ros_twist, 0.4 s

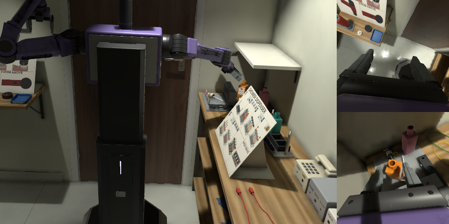R 506 -665 161, -18 -75 -63, -97 24 -1, 52. L 257 449 450, 41 14 -90, 20 -98 -7, 94. Base. Camera -1540 -154 828, 91 -4 -41, -2 -100 5

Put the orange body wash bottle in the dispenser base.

right_twist: {linear: {x: -0.005, y: -0.021, z: -0.020}, angular: {x: -0.01, y: 0.01, z: 0.00}}
right_gripper: {position: 0.052}
left_twist: {linear: {x: 0.000, y: 0.000, z: 0.000}, angular: {x: 0.00, y: 0.00, z: 0.00}}
left_gripper: {position: 0.094}
cmd_vel: {linear: {x: 0.000, y: 0.000}, angular: {z: 0.000}}
